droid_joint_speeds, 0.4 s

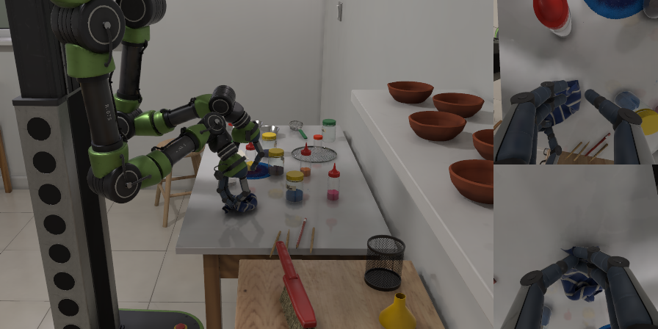R joints -54 -2 107 -40 -92 -109, 364 43 49, 2 -1 -100, -92 39 -2, 0, tips 0 -5 141, 12 5 144, -12 4 144. L joints -10 -19 131 -16 -75 -156, 389 195 102, 0 -1 -100, 97 26 0, 25, tips 0 22 146, 12 -21 147, -12 -20 146. Torso joints 618. Base. Camera 507 -1347 728, -7 93 -37, 100 7 -1

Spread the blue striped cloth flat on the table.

[-0.07, 0.00, 0.31, -0.12, -0.07, -0.25, 1.00, 0.000, 0.000, 0.000, 0.000, 0.000, 0.000, 0.000, 0.000, 0.000, -0.01, -0.01, 0.04, 0.00, -0.03, -0.01, 0.80, 0.000, 0.000, 0.000, 0.000, 0.000, 0.000, 0.000, 0.000, 0.000, 0.000, 0.000, 0.000, 0.000]
